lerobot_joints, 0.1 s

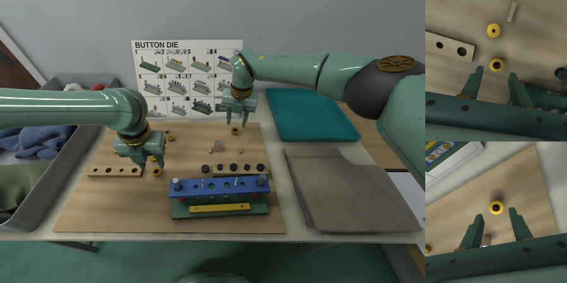R joints 103 9 -110 56 -103 89 -147, 617 -88 78, 0 0 -100, -25 -97 0, 44. L joints 104 44 -105 118 113 -92 -75, 435 178 80, 0 0 -100, 6 -100 0, 44. Torso joints 270. Base. Head 0 50. Camera 172 0 500, 64 0 -77, 0 -100 0
{"right_j1.pos": 103.2, "right_j2.pos": 9.3, "right_j3.pos": -110.3, "right_j4.pos": 56.3, "right_j5.pos": -102.7, "right_j6.pos": 89.5, "right_j7.pos": -147.0, "right_grip.pos": 40, "left_j1.pos": 103.6, "left_j2.pos": 44.2, "left_j3.pos": -105.4, "left_j4.pos": 117.8, "left_j5.pos": 113.3, "left_j6.pos": -92.3, "left_j7.pos": -75.3, "left_grip.pos": 40, "t1.pos": 270.1, "forward.pos": 0.0, "left.pos": 0.0, "turn_left.pos": 0.0, "pan.pos": -0.1, "tilt.pos": 50.1}

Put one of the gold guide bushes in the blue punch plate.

{"right_j1.pos": 103.1, "right_j2.pos": 9.2, "right_j3.pos": -110.3, "right_j4.pos": 56.0, "right_j5.pos": -102.7, "right_j6.pos": 89.5, "right_j7.pos": -147.2, "right_grip.pos": 40, "left_j1.pos": 103.6, "left_j2.pos": 44.2, "left_j3.pos": -105.4, "left_j4.pos": 117.8, "left_j5.pos": 113.3, "left_j6.pos": -92.3, "left_j7.pos": -75.2, "left_grip.pos": 40, "t1.pos": 270.1, "forward.pos": 0.0, "left.pos": 0.0, "turn_left.pos": 0.0, "pan.pos": -0.2, "tilt.pos": 50.1}
